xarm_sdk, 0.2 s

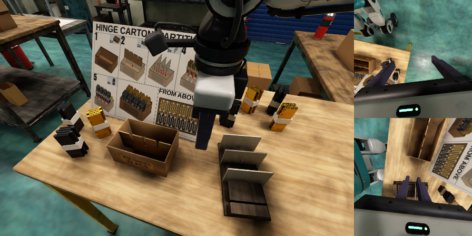R 364 -70 140, 1 1 -100, 97 -25 1, 25. L 376 461 256, 0 0 -100, 0 100 0, 128. Base. Head -3 45. Camera 151 -5 415, 71 -4 -71, -5 -100 0
right.set_servo_cartesian([364.0, -70.2, 139.9, 179.6, -0.7, 75.5])
right.set_gripper_position(167)
left.set_servo_cartesian([376.3, 461.3, 255.8, -179.9, 0.0, -180.0])
left.set_gripper_position(850)
base.move(0.0, 0.0, 0.0)
head.move(-3.0, 45.0)

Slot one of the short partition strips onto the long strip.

right.set_servo_cartesian([350.3, -104.4, 139.9, 180.0, -0.1, 77.0])
left.set_servo_cartesian([376.4, 461.4, 255.8, -180.0, 0.0, -180.0])
head.move(-2.9, 45.0)
